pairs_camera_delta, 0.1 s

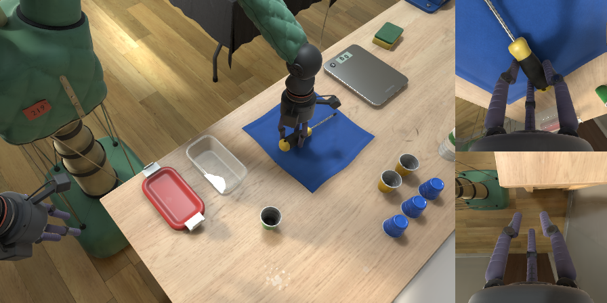R -316 148 681, 24 32 92, 92 21 -32, 36. L 177 -40 950, 5 64 77, 56 62 -55, 44. Camera 1690, 1 -54 -84

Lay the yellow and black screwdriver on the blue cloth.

R: position x=+0 y=+0 z=+0 rotation rx=+0.1 ry=+0.1 rz=-0.1 | L: position x=-1 y=+5 z=+9 rotation rx=+0.1 ry=+0.2 rz=-0.2 grip=-16
